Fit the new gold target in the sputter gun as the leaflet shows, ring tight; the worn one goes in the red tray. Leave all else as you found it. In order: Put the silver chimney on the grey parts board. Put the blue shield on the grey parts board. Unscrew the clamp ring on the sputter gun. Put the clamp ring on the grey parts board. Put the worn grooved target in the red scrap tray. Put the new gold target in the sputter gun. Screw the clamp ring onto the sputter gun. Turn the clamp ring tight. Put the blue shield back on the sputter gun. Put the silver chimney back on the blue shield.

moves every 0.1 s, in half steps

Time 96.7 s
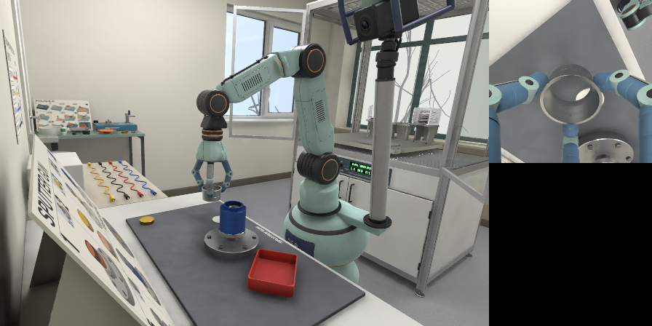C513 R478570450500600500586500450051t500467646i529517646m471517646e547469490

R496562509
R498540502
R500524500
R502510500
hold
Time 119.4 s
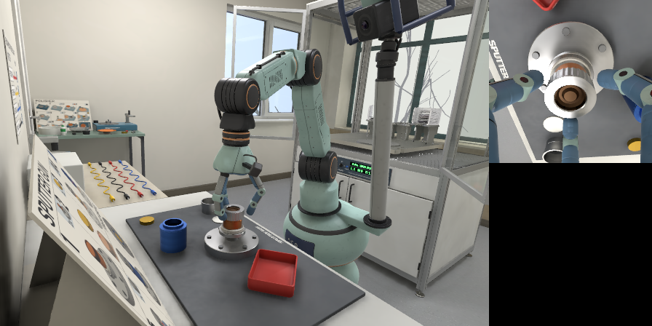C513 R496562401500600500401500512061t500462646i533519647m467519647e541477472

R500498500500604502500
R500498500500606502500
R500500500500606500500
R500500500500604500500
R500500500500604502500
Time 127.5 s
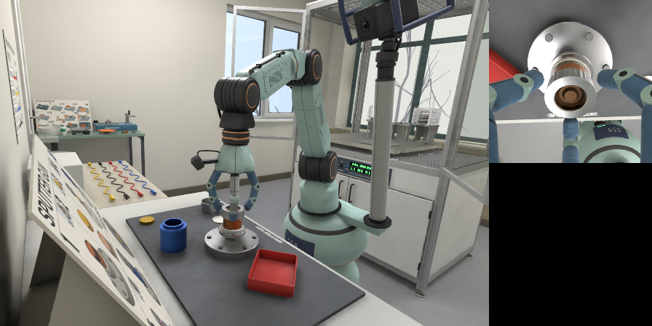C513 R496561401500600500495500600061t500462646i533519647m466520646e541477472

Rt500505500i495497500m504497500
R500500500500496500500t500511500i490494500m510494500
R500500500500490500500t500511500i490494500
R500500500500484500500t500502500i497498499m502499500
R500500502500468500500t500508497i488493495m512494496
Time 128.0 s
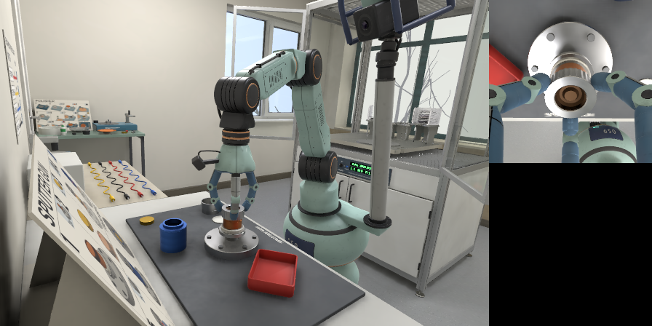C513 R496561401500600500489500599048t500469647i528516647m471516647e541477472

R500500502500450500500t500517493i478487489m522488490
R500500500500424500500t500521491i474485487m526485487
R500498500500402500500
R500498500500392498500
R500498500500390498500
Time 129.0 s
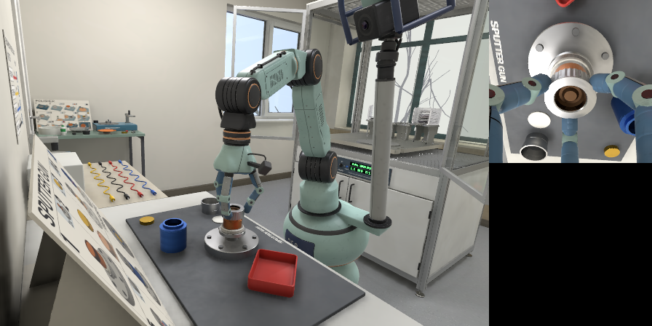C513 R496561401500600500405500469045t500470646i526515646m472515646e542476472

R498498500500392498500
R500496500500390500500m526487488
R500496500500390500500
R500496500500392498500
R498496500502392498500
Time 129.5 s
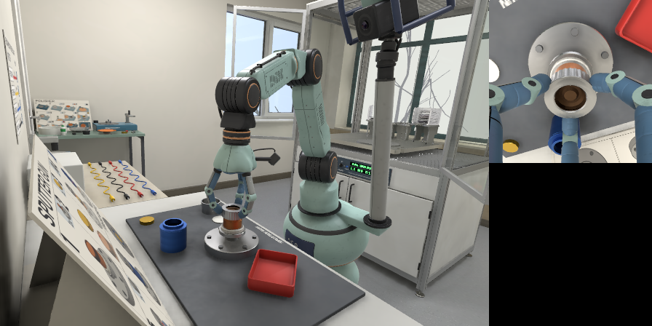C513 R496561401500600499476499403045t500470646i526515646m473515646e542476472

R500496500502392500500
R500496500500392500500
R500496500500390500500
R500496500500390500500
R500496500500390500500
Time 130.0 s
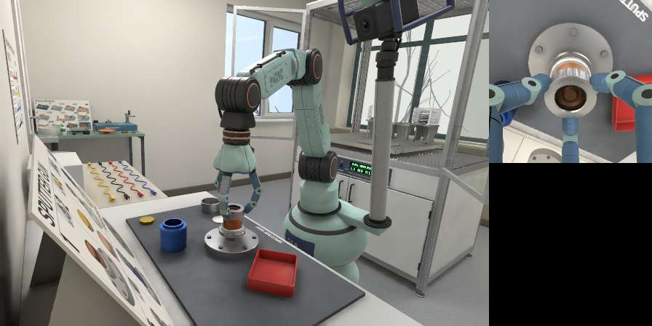C513 R496561401500600500570500429045t500470646i527515646m473515646e542476472

R500496500502390500500
R500496500502390500500
R500496500500390498500
R500496500500392498500
R500496500500394500500
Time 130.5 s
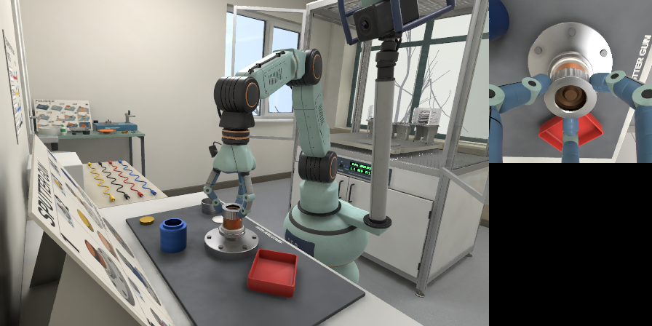C513 R496561401500600500597500522045t500470646i527515646m473516646e541476472

R502498500500408500500
R500500500500428500500
R500500500500460500500
hold
hold
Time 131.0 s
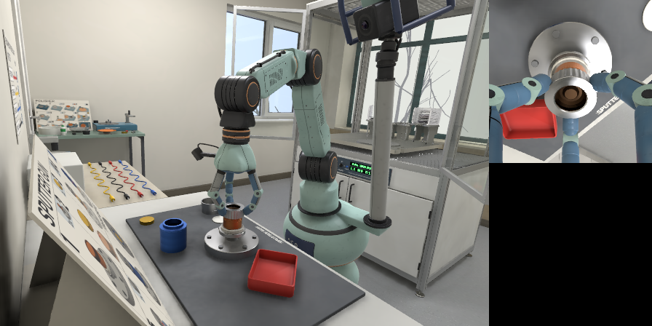C513 R496561401500600500572500569045t500470646i527515646m473516646e542476472

hold
R500486500
R498472502
R488460511500504500500
R472460524500510500500
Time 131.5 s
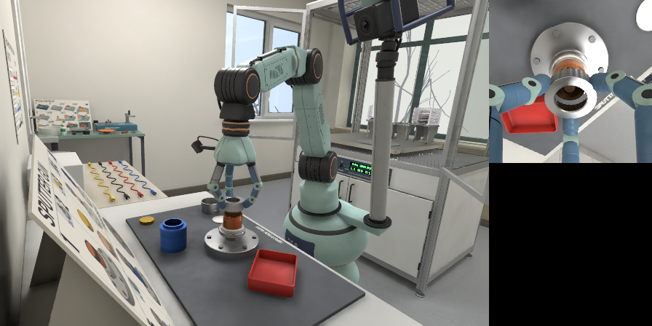C513 R495556402500600500573500568045t500470646i527515646m473516646e542476473

R450476543500514500500
R431496561500518500500
R424512567500520500500
R424524567500520500500
R431542561502518500500
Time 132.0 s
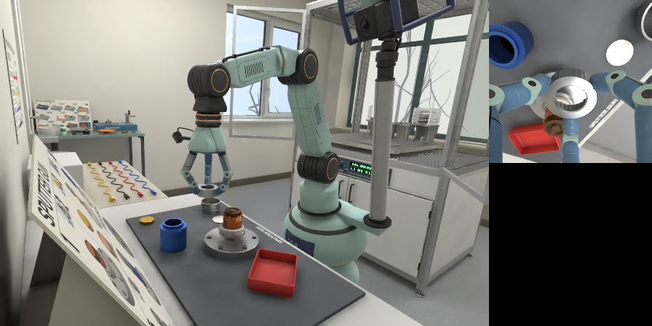C513 R477555417500600499583500555045t500470646i527515646m473516646e538476477

R438558556502520502500
R453574542500520502500
R467584529500518502500
R483576516500514502500
R493558506500510502500
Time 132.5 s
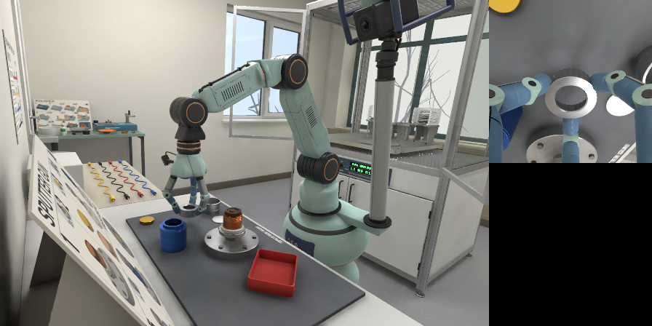C513 R465575427500600500591500541045t500470646i527515646m473516646e530480476

R500540502
R500524500
R500512500
hold
hold
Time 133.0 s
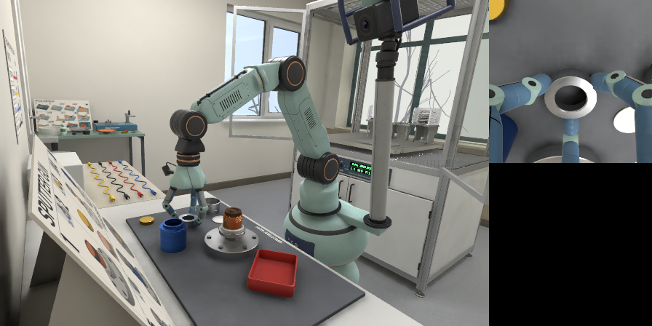C513 R465581427500600500592500539045t500470646i527515646m473515646e529481475

Rt500515494i480490491m519489491
R502498500t500505499i493496498m507496498
Rt500499500i501500500m499501500
R500494500t500497500i503501500m498502500
R500480500t500497500i503502500m497502500
R500464500
R504444497
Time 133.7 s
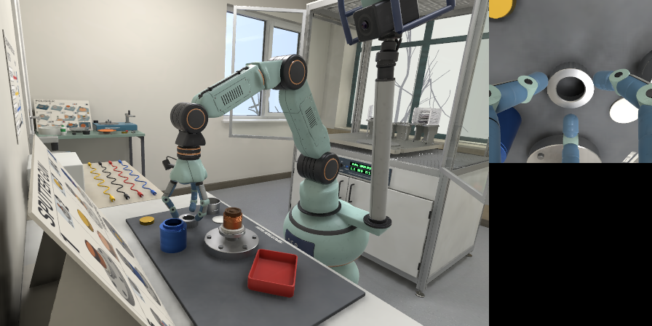C513 R466575427500600500592500539053t500466646i530517646m470518646e530480475

R508430490t500498500i501501500
R524426479i501501500
R540430465i501501500m499500500
R554444452
R562460444
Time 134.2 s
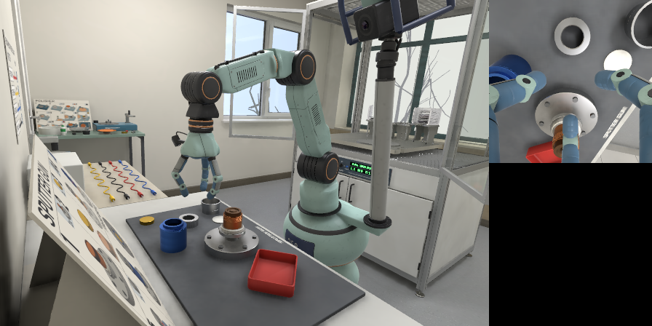C513 R475557418499600500592501539056t500464646i532518647m469518646e537476477

R567474439
R569484439
R564492444
R559498449
R545500460
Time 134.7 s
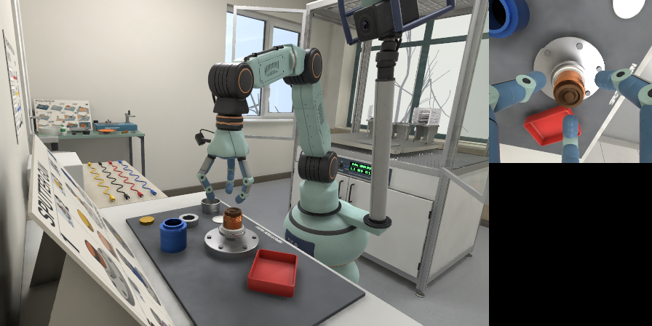C513 R493554404499600500592501539056t500464646i532518647m469518646e542475474

R531500471
R516500487
hold
hold
hold
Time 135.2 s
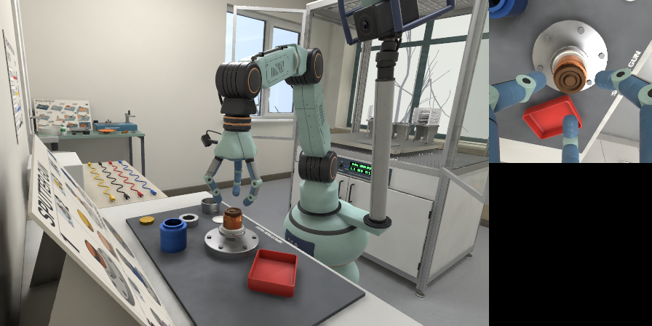C513 R496554401500600500592500539056t500464646i532518647m469518646e542476473

R498518500t500499500i500501500
R498534500
R500536500
R500528500
R500518500
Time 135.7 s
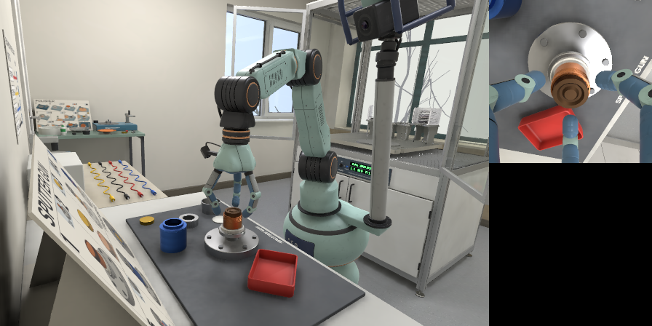C513 R496562401500600500592500539057t500463646i531519647m469518646e542476472

R500510500
hold
hold
hold
Rt500511500i490494500m510495500
hold
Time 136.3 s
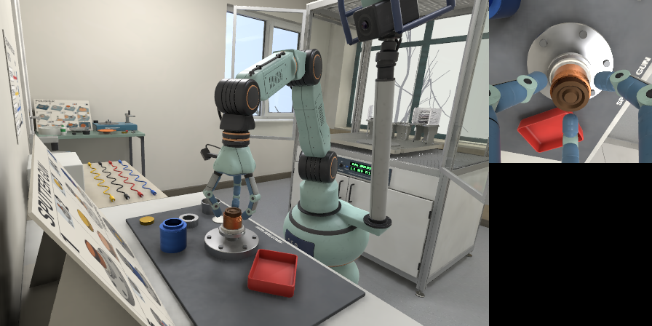C513 R496562401500600500592500539047t500468646i528516647m472516646e541477472

Rt500511500i490494500m510495500
Rt500508500i493496500m507496500
Rt500502499i496498498m503498499
Rt500503498i494496497m505497497
hold
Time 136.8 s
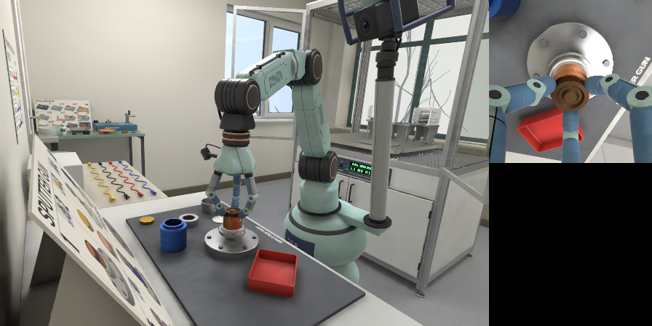C513 R496562401500600500592500539034t500475646i522513646m478513646e541477472

hold
Rt500504499i494497498m506497498
Ri494497497
hold
R500494500t500504498
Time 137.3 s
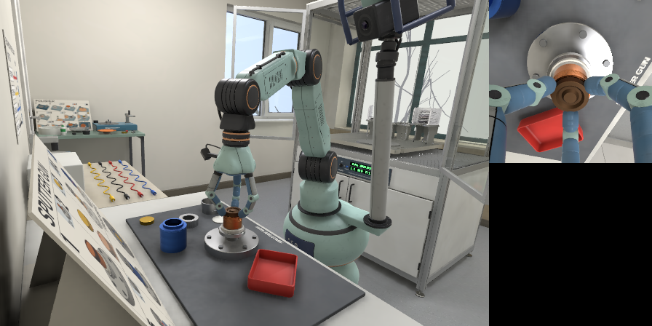C513 R496562401500600500592500539034t500475646i521512646m478513646e541477472

R500480500500498500500
R508468488500494500500
R521462471500488500500
R533470450500480500500
R547486431500476500500
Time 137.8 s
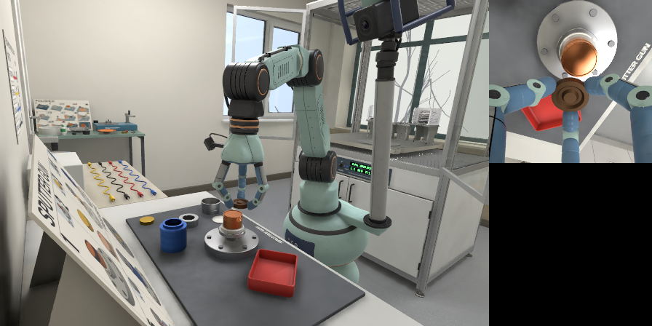C513 R501554393500600500587500549034t500475645i521512646m478513646e542477470

R555504419500474500500
R555518419500474500500
R547534429500474498500
R537550443500476498500
R525554462498480500500
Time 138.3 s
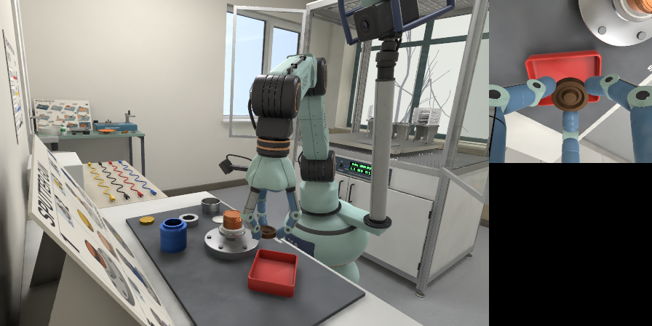C513 R514563375500600501573499568034t500475645i521512646m478513646e543484456

R514548481498484500500
R505532495
R500514500
R498502502500498500500
hold
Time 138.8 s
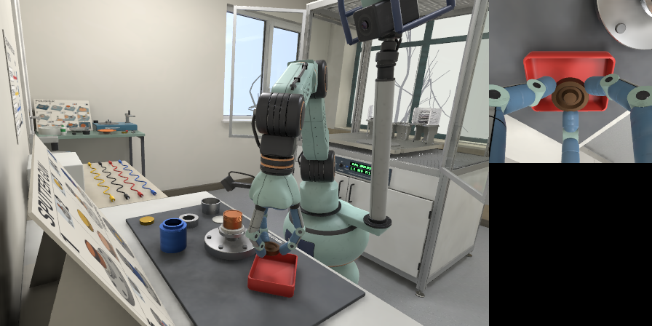C513 R515569374500600500569500573034t500475645i521512646m478513646e543486454

R500500500
R500510500
R502528498
R500542498
R500546500
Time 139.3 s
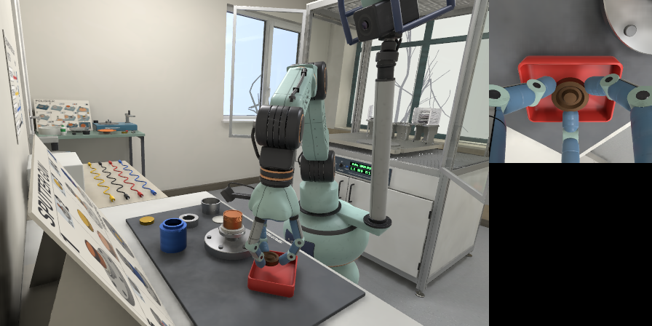C513 R515576373500600500569500572034t500475645i521512646m478513646e543487452

R500540500
R500526500
R500516500
hold
Ri495497499m506496498
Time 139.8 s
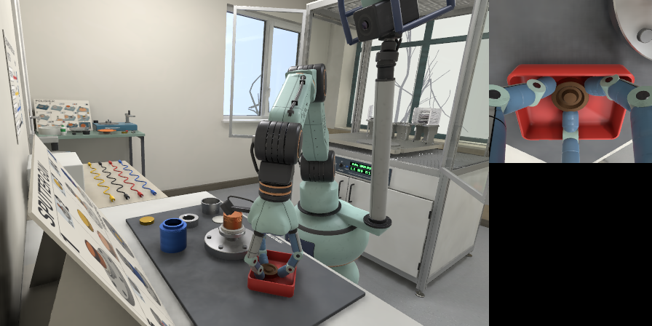C513 R515581373500600500569500572034t500475645i521513646m478513646e542489451

hold
hold
hold
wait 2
Rt500503499i497497498m504498498
R500498500t500501500i499499500m501499500
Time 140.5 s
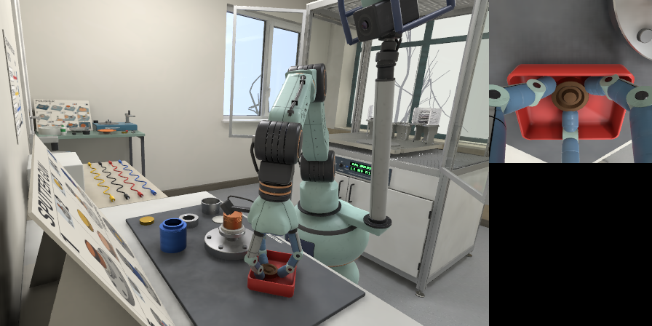C513 R515581373500600500569500572034t500475646i521512646m478512646e542489451

Rt500498500i501501500m499501500
R500494500t500496500i503502500m497502500
R500482500t500496500i504502500m496502500
R500468500t500498500i504502500
R500464500t500498500i503502500m497502500
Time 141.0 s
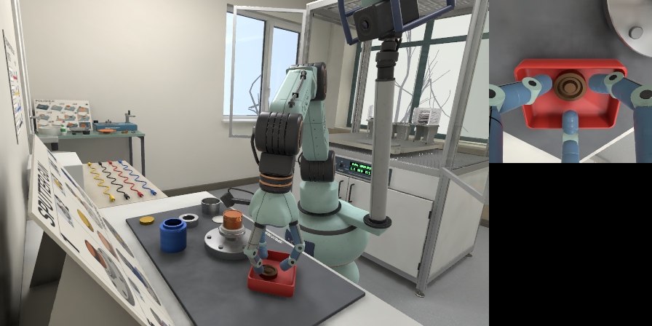C513 R515576373500600500569500572043t500470646i526515646m474515646e542488452

R500468500i502501500
R500480500t500498501m499501500
hold
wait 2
Rt500497501i503502501m497502501
Rt500485504i513508504m487508504
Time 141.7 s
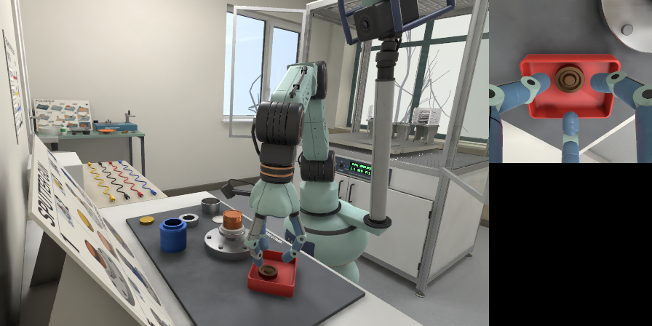C513 R515572373500600500569500572048t500468647i527516647m473516646e543487453

Rt500472504i528516504m472516504
Rt500461500i534519500m464521500
Rt500465496i532518496m469518497
Rm481511496
hold
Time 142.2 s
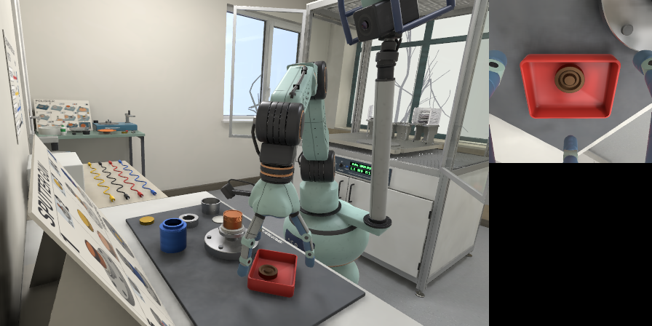C513 R515573373500600500569500572140t500422647i568539648m432539648e543487453

Rt500496499
hold
Rt500499500
R500492500t500510501i492495500m507496500
R500474500500504500500t500513500i490494500m510494500
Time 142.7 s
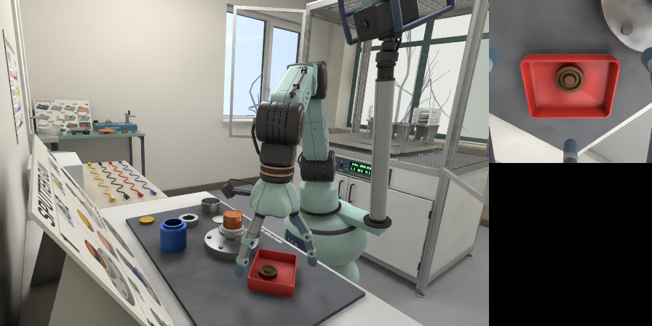C513 R515572373500600500569500572142t500420647i569540647m431540647e543487453

R495452505500508500500t500511500i490495500
R482432512500510500500t500508499i491495499m508495499
R464432526500512500500t500506500i490495500m509495500
R441456541500512500500t500505500i490494500m509495500
R425482552500512500500t500505500i490494500m510494500
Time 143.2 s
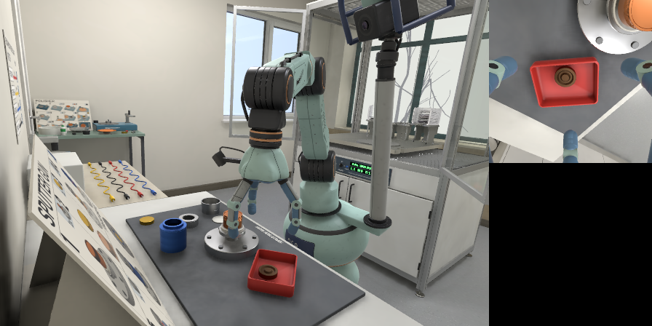C513 R507558379500600500575500566109t500435647i552530647m446531647e542484458

R418496558500512500500t500507500i490494500m509495500
R416500558500512500500t500508500i490494500m510494500
R416500558502514500500t500508500i490494498m510494500
R416500558502514500500t500508500i490494494m510494496
R416500560500514502500t500508499i490494489m510494491
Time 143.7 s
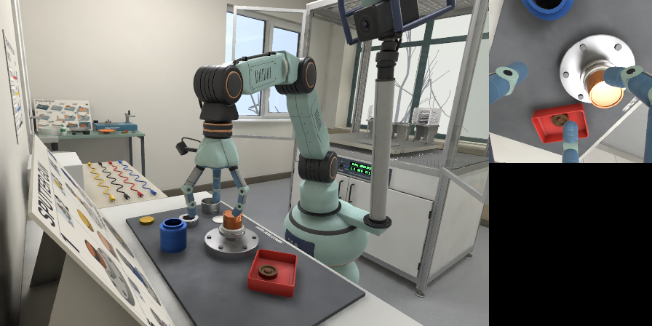C513 R484557394501600500583500556078t500447647i537521645m461522646e535483464

R418500558500512502500t500508500i495497494m510494488
R418500558500512502500t500511494i496498494m504498494
R414500558500514500500t500512492i497499496m503498495
R416500558500514500500t500512489
R416500558502512502500t500505494
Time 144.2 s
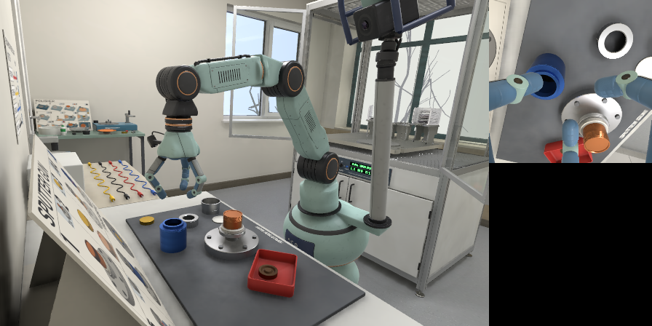C513 R461557410501600499589500545052t500464639i529517634m471517635e526486468

R418500558502512502500t500502496
R418506558500514502500t500501498
R421520555500514500500t500501502i497498498m503498498
R434538546500512500500t500498503i501500500m500501500
R457562529500512502500t500501499i501500500m500501500
